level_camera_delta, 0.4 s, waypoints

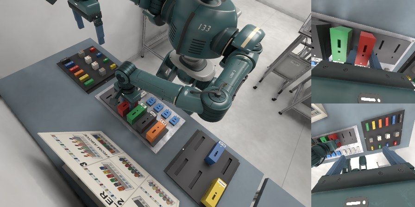R -195 377 533, 0 100 0, -74 0 67, 110. L -54 623 385, 0 100 0, -74 0 67, 34. Base. Camera 668, 10 84 54, 99 -11 0

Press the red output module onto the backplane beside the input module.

R500500500 L500498500500500500512 B500500500
